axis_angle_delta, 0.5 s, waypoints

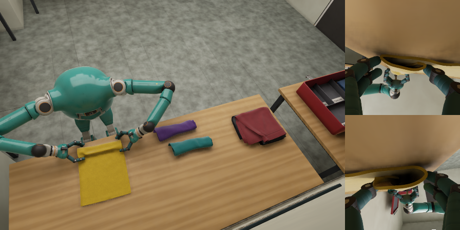R 408 -100 824, 6 82 -58, -99 12 7, 73, tips 0 -44 146, 12 45 147, -12 46 147. L 431 132 822, -7 -82 -57, 100 -3 -7, 72, tips 0 45 145, 12 -45 147, -12 -44 146. Base. Camera 1097 113 2130, -48 27 -83, 37 92 8

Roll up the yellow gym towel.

right position: -1.0 0.0 0.2; gripper: 4.3; thumb: 0.0 1.1 0.0; index: 0.0 -2.2 0.0; middle: 0.0 -2.1 0.0
left position: -1.0 0.1 0.0; rotation: 0.76 -0.65 0.08 0.5; gripper: 4.1; thumb: 0.0 -1.4 0.0; index: 0.0 2.1 0.0; middle: 0.0 1.8 0.0
